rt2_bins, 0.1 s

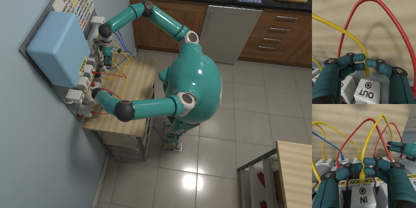R 510 -22 1140, 7 15 -99, -9 99 14, 0, tips 0 -11 130, 12 6 132, -12 6 131. L 512 151 963, 7 -34 -94, 18 93 -33, 0, tips 0 11 131, 12 -5 131, -12 -4 131. Base. Camera 94 749 2109, 7 -48 -88, -99 -15 0

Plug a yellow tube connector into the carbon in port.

0 128 128 128 128 128 128 255 128 128 128 128 128 128 128 128 128 128 128 128 128 128 128 255 128 128 128 128 128 128 128 128 128 128 128 128
